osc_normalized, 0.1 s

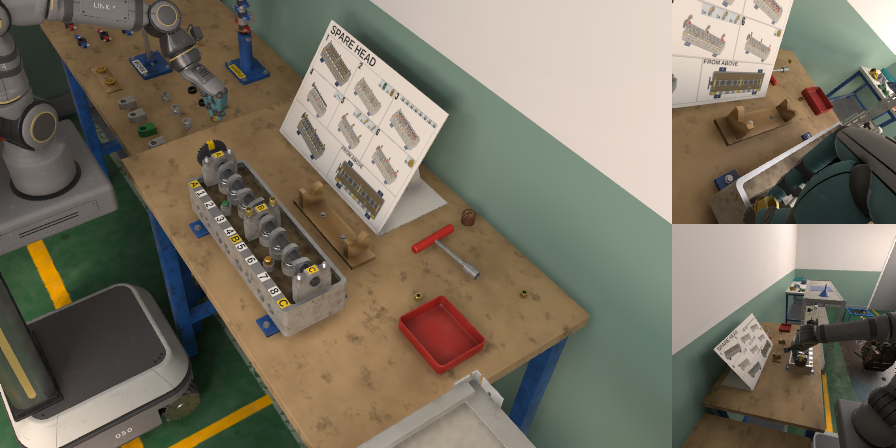R 400 -181 200, 1 1 -100, 34 -94 0, 2, tips 13 28 105, 13 49 106, 5 38 53. Base. Camera -59 -1310 1101, 39 58 -72, 84 -55 2

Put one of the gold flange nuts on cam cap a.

[-0.070, -0.073, -0.005, 0.001, 0.003, -0.053, 1.00, 0.000, 0.000, 0.000, 0.000, 0.000, 0.000, 0.000, 0.000, 0.000, 0.000, 0.000, 0.000]
